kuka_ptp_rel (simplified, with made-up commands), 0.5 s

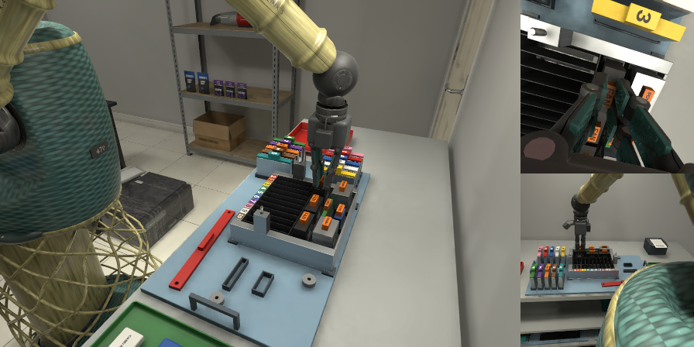R joints 142 -11 18 92 -2 -49 123, 764 39 990, -1 0 -100, 98 -19 -1, 12. Torso joints 581. Base. Camera 784 -605 1372, -22 83 -51, 97 25 -1

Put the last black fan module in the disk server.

PTP_REL {A1 -0.81, A2 -0.35, A3 -0.22, A4 0.08, A5 0.11, A6 0.92, A7 -0.02}
GRIP(0.0)
